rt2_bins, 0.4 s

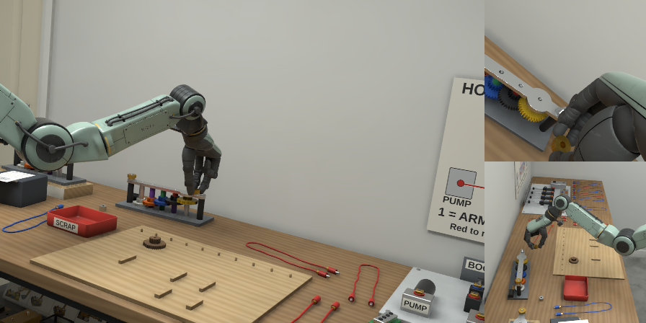R 788 -229 116, 0 0 -100, 99 11 0, 17, tips 20 37 148, 31 74 149, 8 73 149, -14 51 69. Base. Camera -389 -1023 439, 86 48 -17, 50 -86 12

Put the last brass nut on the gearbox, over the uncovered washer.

0 169 138 138 128 128 160 250 128 128 128 128 128 128 128 128 128 128 128 128 128 128 128
